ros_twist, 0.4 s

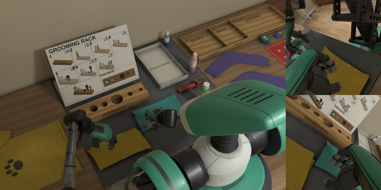R 404 -28 85, 5 -1 -100, 99 -13 5, 37, tips 15 21 124, 21 73 125, 4 73 125, -13 73 122, -28 76 109. L 407 209 91, 1 2 -100, 48 88 2, 27, tips 15 -26 124, 21 -67 125, 4 -68 125, -13 -69 122, -28 -71 110. Base. Camera -240 456 1272, 53 -35 -77, -53 -85 3

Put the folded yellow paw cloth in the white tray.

right_twist: {linear: {x: -0.042, y: 0.067, z: -0.017}, angular: {x: 0.00, y: -0.04, z: -0.11}}
right_gripper: {position: 0.036}
right_thumb: {thumb_x: 0.000, thumb_y: 0.000, thumb_z: 0.000}
right_index: {index_x: 0.000, index_y: 0.000, index_z: 0.000}
right_middle: {middle_x: 0.000, middle_y: 0.000, middle_z: 0.000}
right_ring: {ring_x: 0.000, ring_y: 0.000, ring_z: 0.000}
right_little: {little_x: 0.000, little_y: 0.000, little_z: 0.000}
left_twist: {linear: {x: -0.037, y: 0.040, z: -0.020}, angular: {x: 0.01, y: -0.03, z: -0.71}}
left_gripper: {position: 0.027}
left_thumb: {thumb_x: 0.000, thumb_y: 0.000, thumb_z: 0.000}
left_index: {index_x: 0.000, index_y: 0.000, index_z: 0.000}
left_middle: {middle_x: 0.000, middle_y: 0.000, middle_z: 0.000}
left_ring: {ring_x: 0.000, ring_y: 0.000, ring_z: 0.000}
left_little: {little_x: 0.000, little_y: 0.000, little_z: 0.000}
cmd_vel: {linear: {x: 0.000, y: 0.000}, angular: {z: 0.000}}
